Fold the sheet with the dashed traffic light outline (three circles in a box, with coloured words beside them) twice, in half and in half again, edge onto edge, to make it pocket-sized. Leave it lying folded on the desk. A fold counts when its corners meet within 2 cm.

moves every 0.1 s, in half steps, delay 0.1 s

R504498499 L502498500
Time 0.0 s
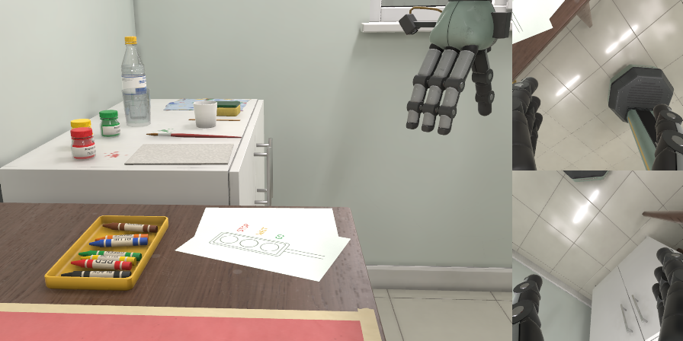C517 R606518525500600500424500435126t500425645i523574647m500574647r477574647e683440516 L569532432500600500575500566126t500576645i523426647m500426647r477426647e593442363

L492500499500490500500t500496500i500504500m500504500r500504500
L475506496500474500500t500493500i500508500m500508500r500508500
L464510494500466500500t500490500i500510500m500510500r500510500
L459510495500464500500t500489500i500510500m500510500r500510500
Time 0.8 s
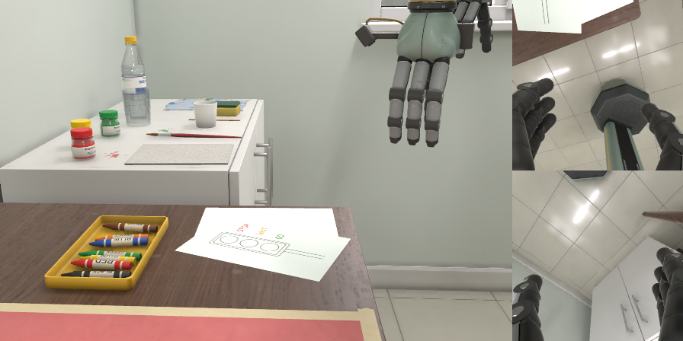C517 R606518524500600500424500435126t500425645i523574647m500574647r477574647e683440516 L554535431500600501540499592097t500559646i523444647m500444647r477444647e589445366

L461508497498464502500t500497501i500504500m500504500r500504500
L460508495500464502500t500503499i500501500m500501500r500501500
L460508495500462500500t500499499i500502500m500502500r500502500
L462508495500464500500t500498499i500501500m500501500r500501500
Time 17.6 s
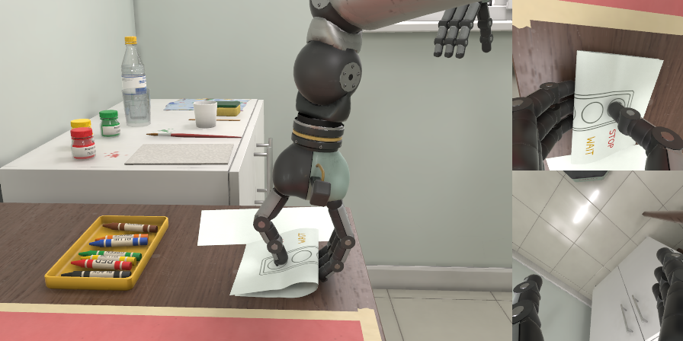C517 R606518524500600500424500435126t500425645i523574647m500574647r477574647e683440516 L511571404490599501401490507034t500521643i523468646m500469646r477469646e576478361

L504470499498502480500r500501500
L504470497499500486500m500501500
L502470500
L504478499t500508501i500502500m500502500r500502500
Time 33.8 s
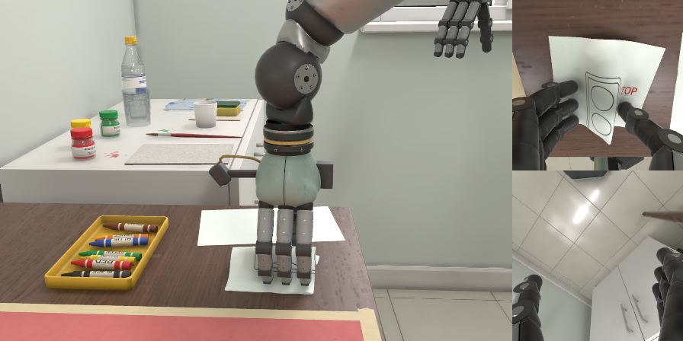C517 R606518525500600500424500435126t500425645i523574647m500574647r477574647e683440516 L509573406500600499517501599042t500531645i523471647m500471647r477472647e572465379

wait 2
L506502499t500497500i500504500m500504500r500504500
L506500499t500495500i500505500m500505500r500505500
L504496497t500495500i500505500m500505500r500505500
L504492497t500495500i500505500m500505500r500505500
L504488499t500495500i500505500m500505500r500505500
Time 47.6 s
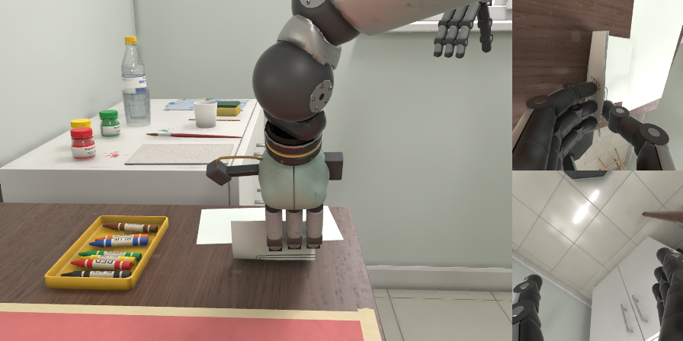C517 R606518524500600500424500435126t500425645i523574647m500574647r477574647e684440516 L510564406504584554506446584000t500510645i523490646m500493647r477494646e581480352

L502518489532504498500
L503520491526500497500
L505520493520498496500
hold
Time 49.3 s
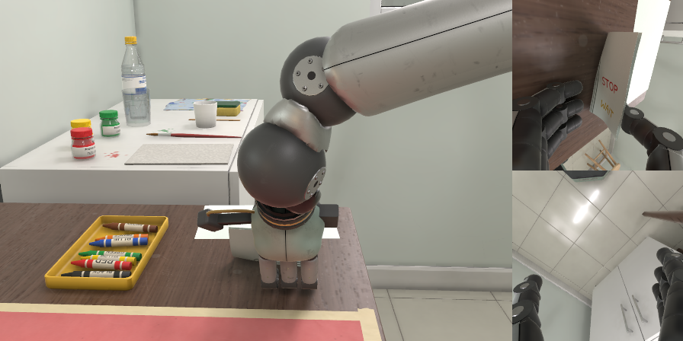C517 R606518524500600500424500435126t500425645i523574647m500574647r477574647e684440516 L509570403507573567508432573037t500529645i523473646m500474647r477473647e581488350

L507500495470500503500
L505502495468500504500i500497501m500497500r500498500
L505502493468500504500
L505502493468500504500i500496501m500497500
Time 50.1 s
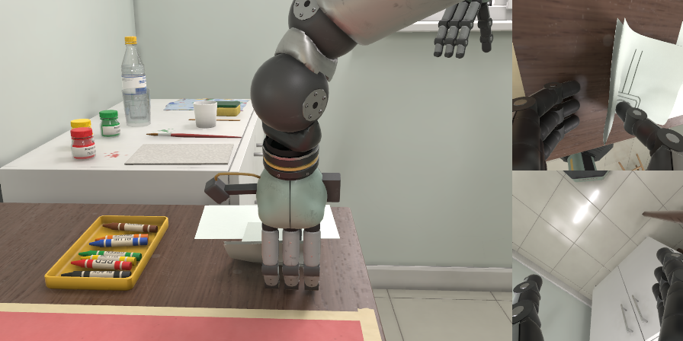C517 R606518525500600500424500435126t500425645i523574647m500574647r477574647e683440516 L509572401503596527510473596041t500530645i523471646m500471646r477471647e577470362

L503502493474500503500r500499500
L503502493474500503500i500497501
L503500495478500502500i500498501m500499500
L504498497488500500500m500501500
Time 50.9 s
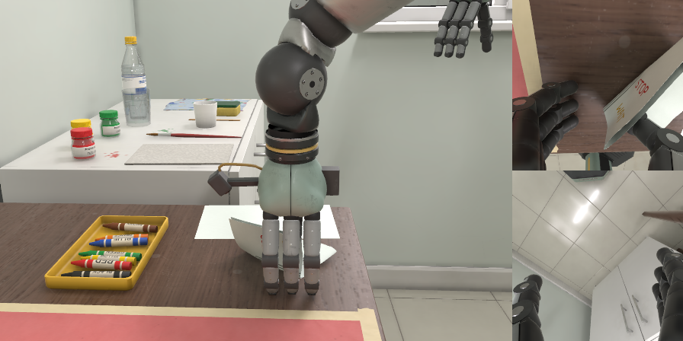C517 R606518524500600500424500435126t500425645i523574647m500574647r477574647e684439516 L509573399501600507510493599042t500530645i523469647m500471646r477471647e575464372

hold
L502496500t500498500i500503499m500501500r500502500
L502482502494500501500i500502499r500501500
L505468505490500502500t500494499i500504499m500502500r500503500
L504460509490500502500t500490498i500505499m500505499r500505499
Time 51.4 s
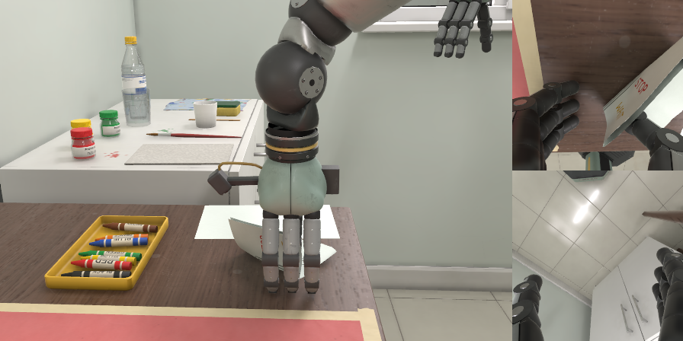C517 R606518524500600500424500435126t500425645i523574647m500574647r477574647e684439516 L509570400500600504511496599039t500529645i523471646m500472646r477472647e575462374

L501460508494498501500t500499500i500500501m500500501r500501500
L497458509496490501500t500503500i500500501m500500501
L494458509498482500500t500505501
L490462514500476500500
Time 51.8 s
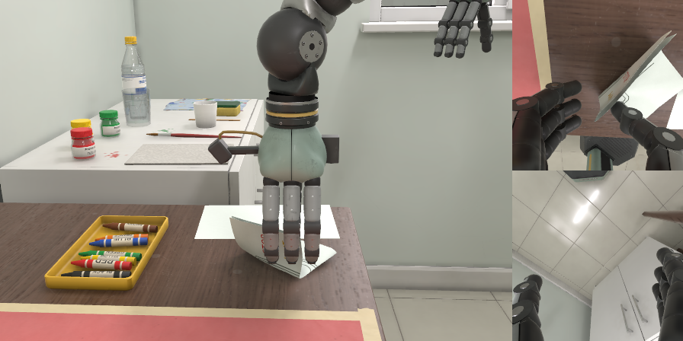C517 R606518525500600500424500435126t500425645i523574647m500574647r477574647e684440516 L509562402500600500505500600036t500526644i523473647m500473647r477474646e576457377

L489470516500470500500
L485482519500468500500
L484488521500468500500
L482492522500468500500
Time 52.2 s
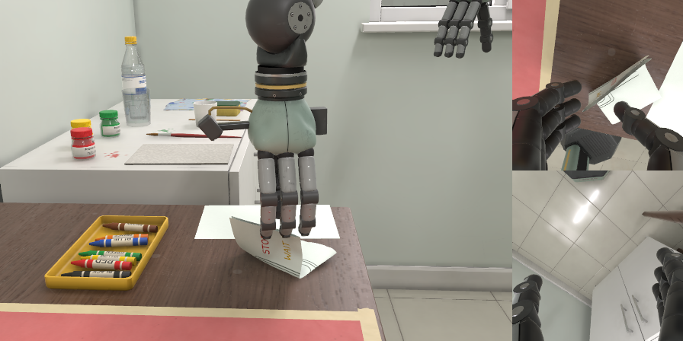C517 R606518525500600500424500435126t500425645i523574647m500574647r477574647e684439516 L505557406500600500482500598037t500528645i523473647m500473647r477473647e575458382

L481494520500464500500
L488496512498448500500
L498498502498430500500
L502498500500422502500e491526494
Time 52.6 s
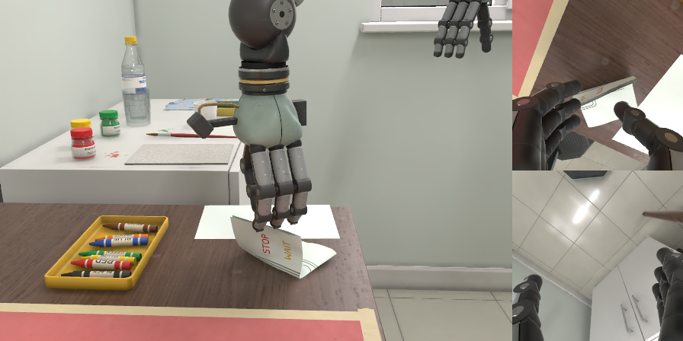C517 R606518525500600500424500435126t500425645i523574647m500574647r477574647e684439516 L502556409500600500449500586037t500528645i523473647m500473647r477473647e572461386

L504498497500422502500
L504496499498420500500
L504496499498420500500
L504496499498420500500
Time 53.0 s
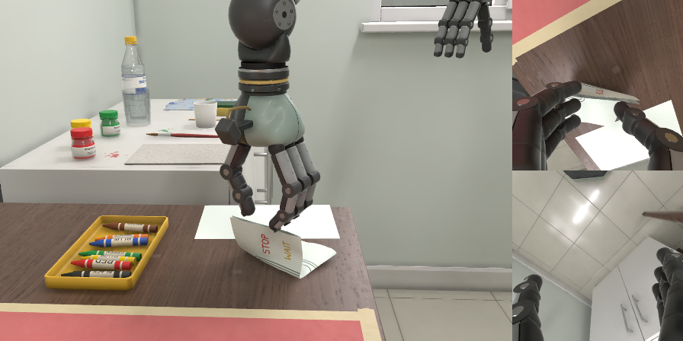C517 R606518524500600500424500435126t500425645i523574647m500574647r477574647e684440516 L502556409500600500409500541037t500528645i523473647m500473647r477473647e571465384

L504498499500420500500
L502498500500420500500
L502498500498422500500e499500508
L504496499498422500500
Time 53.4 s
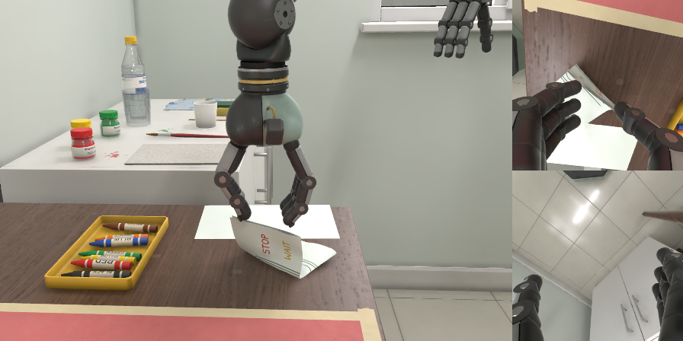C517 R606518524500600500424500435126t500425645i523574647m500574647r477574647e684440516 L502556409500600500402500481037t500528645i523473647m500473647r477473647e571466383

L504494501500422502500e499498504
L504498499500420502500
L504498499498426500500e498500511
L504498499498454500500
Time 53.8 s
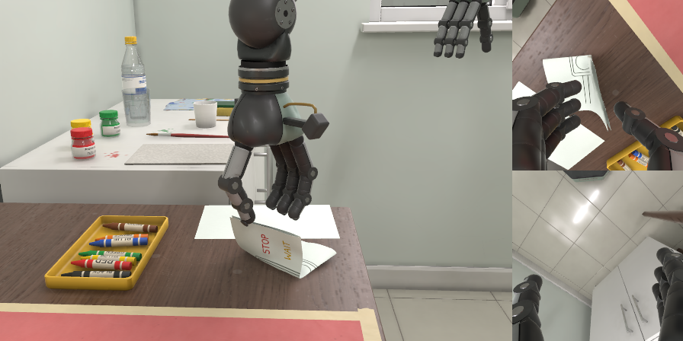C517 R606518525500600500424500435126t500425645i523574647m500574647r477574647e684439516 L502556409500600500429500429037t500528645i523473647m500473647r477473647e571466383

L502496502500484500500
hold
hold
L504508499t500498500i500503499m500503499r500502500
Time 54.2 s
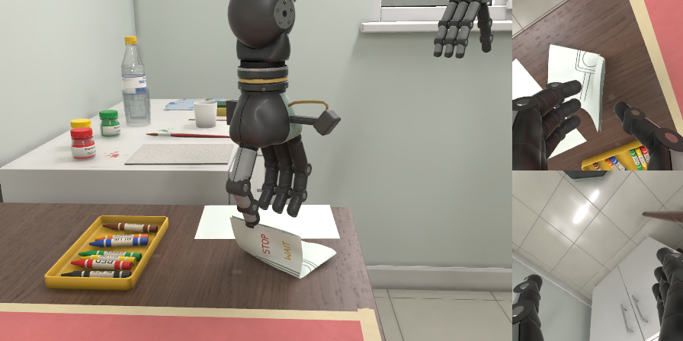C517 R606518525500600500424500435126t500425645i523574647m500574647r477574647e684439516 L502556409500600500440500420037t500528645i523473647m500473647r477473647e571466383

L504518499t500495500i500506499m500506499r500505500
L504522499i500506500
L502522502t500495500m500505500r500505500
L502520500t500495500i500504500m500504500r500505500
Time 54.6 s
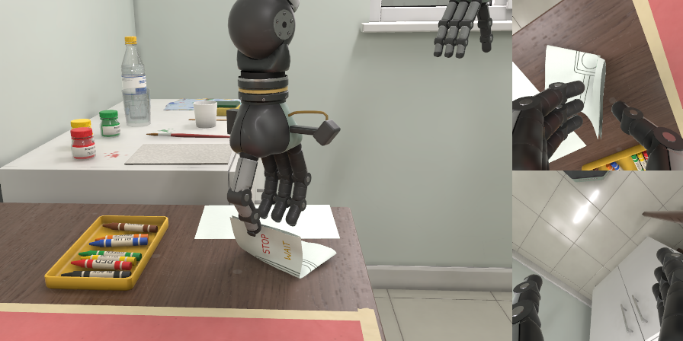C517 R606518525500600500424500435126t500425645i523574647m500574647r477574647e684439516 L502561409500600500439500420029t500524645i523478647m500478646r477477647e570468383

L504518499t500495500i500505500m500504500r500505500
L504516499t500495500i500505500m500504500r500505500
L502514500t500495500i500505500m500504500r500505500
Lt500495500i500505500m500504500r500505500
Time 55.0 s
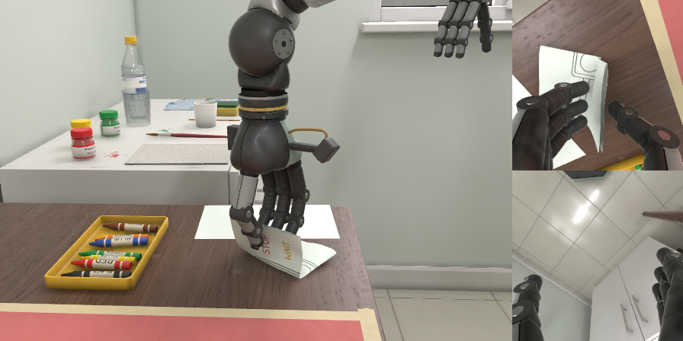C517 R606518524500600500424500435126t500425645i523574647m500574647r477574647e684439516 L502565409500600500439500420019t500519645i523483647m500482646r477483647e570470383

L504500499t500495500i500505500m500504500r500505500
Lt500495500i500505500m500504500r500505500
Lt500495500m500504500r500504500
Lt500499500i500501500m500499500r500501500
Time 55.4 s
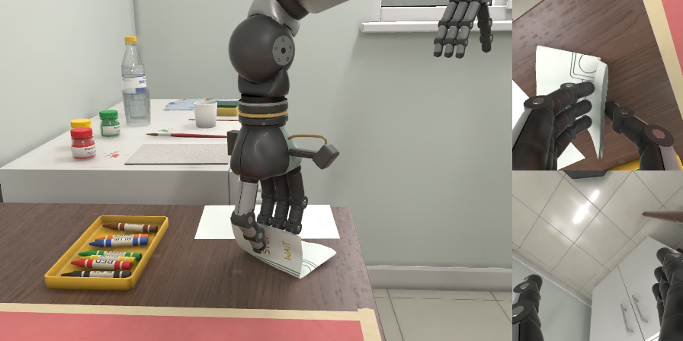C517 R606518525500600500424500435126t500425645i523574647m500574647r477574647e684439516 L502566409500600500439500420009t500514645i523489647m500487646r477488647e570470383

Lt500496498i500503499m500502499r500502499
Lt500499500i500501500m500501500r500501500
Lm500500501
Lt500497499i500502499m500501500r500502499
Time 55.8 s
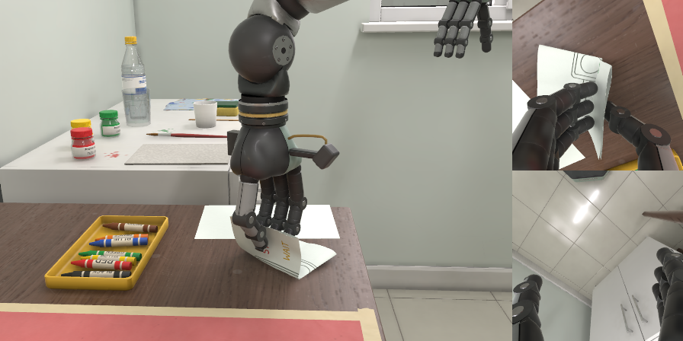C517 R606518525500600500424500435126t500425645i523574647m500574647r477574647e684439516 L502566409500600500439500420005t500511644i523491647m500488646r477490646e570470383

Lt500492496i500505498m500504498r500504498
Lr500505498
Lt500495498i500503499m500503499r500503499
Li500501500r500501500
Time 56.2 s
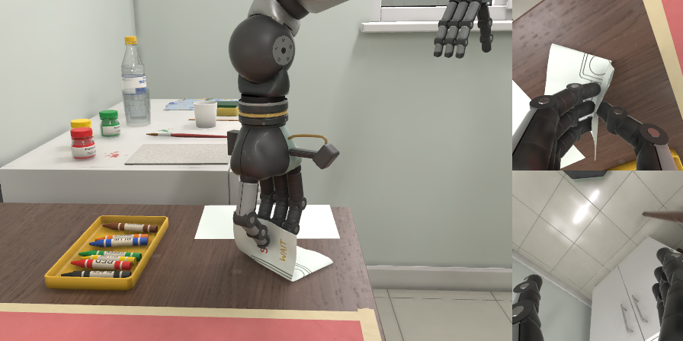C517 R606518525500600500424500435126t500425645i523574647m500574647r477574647e684439516 L502566409500600500439500420000t500507642i523495645m500490645r477494645e570470383

Lm500502500
Lt500498500
L504494499t500499500i500499500
L502482500500506502500m500501500r500500501
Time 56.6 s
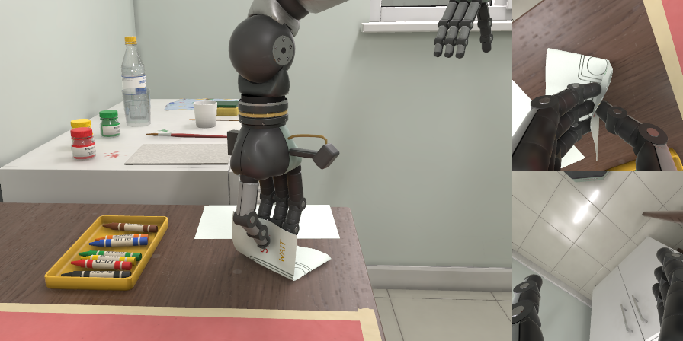C517 R606518525500600500424500435126t500425645i523574647m500574647r477574647e684439516 L502566409500600500439500420000t500507643i523495645m500489646r477494645e570470383

L502468500500512502500t500500501i500499501r500499501
L504462499500516500500t500501501
L504464499500522500500
L502470502498528502500
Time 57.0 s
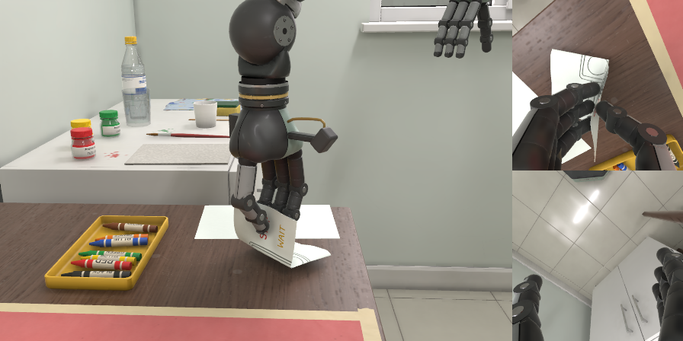C517 R606518525500600500424500435126t500425645i523574647m500574647r477574647e684439516 L502559409499600500430500429000t500507644i523493646m500490646r477493646e571466383

L502478502498532502500t500501500
L502482502499534504500
L502486500499534506500
L504488499497536509500t500501501m500500501
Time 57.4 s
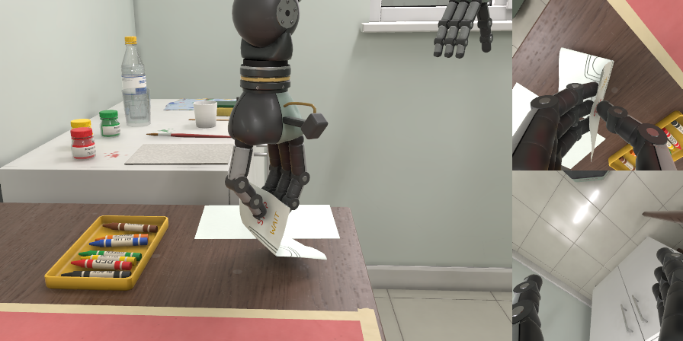C517 R606518525500600500424500435126t500425645i523574647m500574647r477574647e684439516 L501555410496600500414496449000t500508644i523493646m500490646r477493646e572463382

L504488499497536509500t500501501
L504488501497534509500i500499500
L504490501496534511500
L502490502496534513500
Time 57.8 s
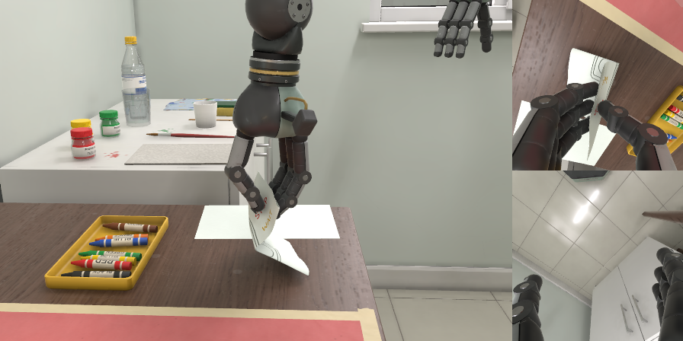C517 R606518525500600500424500435126t500425645i523574647m500574647r477574647e684439516 L501553410488599499404489474002t500509645i523493646m500490647r477493646e575460378

L502490502498532513500
L504492499498532513500i500501500
L504492501497530517500
L502494502498524523500
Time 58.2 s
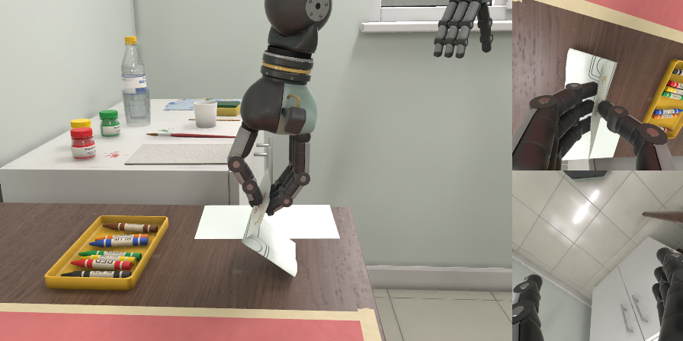C517 R606518525500600500424500435126t500425645i523574647m500574647r477574647e684439516 L501552410478597500403478498002t500509645i523493646m500490647r477493646e578458371

L502496502499518529500
L504498501500510533500
L505498503502504534500
L505498503502500534500
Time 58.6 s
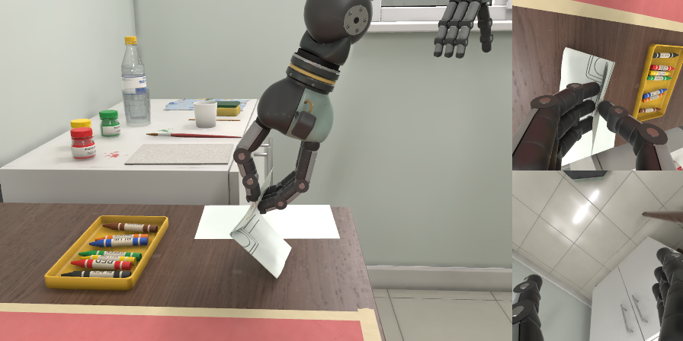C517 R606518524500600500424500435126t500425645i523574647m500574647r477574647e683440516 L500552410456590503411456506001t500509645i523493646m500490647r477493646e583462359

L505500503502498536500
L505502503503498538500
L503502504503500538500
L502500502502500536500
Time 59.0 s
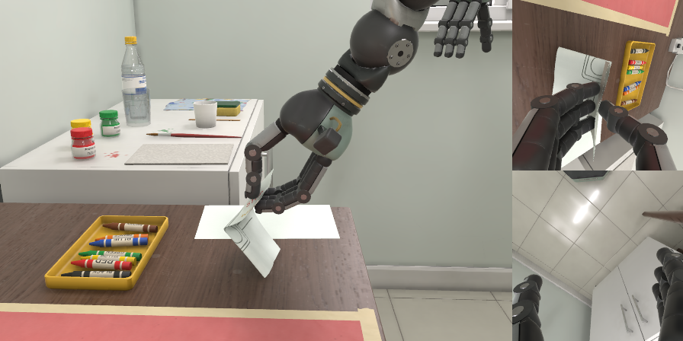C517 R606518525500600500424500435126t500425645i523574647m500574647r477574647e683440516 L500552411433574504426433504001t500509645i523493646m500490647r477493646e586464352

L504500499504500534500
L504502501504500536500
L502502502502500536500
L502504502502500536500
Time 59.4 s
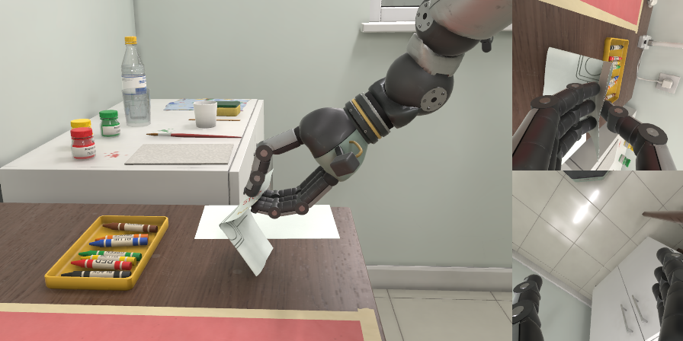C517 R606518524500600500424500435126t500425645i523574647m500574647r477574647e683440516 L500553411416553505447415503001t500509645i523493646m500490647r477493646e587465351

L502504500502500536500
L506506497502500532500
L506506499501502528500
L514506498502500520500
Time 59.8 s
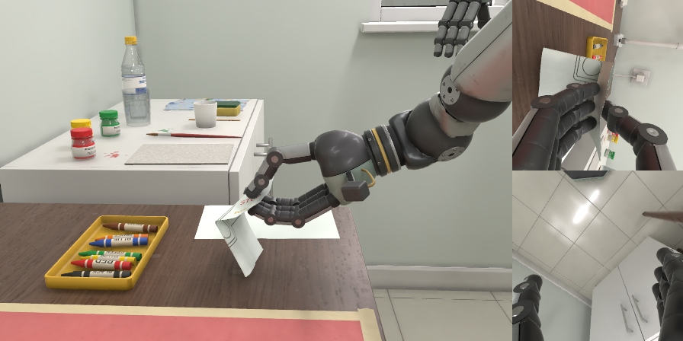C517 R606518524500600500424500435126t500425645i523574647m500574647r477574647e683440516 L500554411405532506468405502001t500509645i523493646m500490647r477493646e583469354

L527508493500500510500
L536510496500500502500
L535508500501500496500
L531510503500502488500
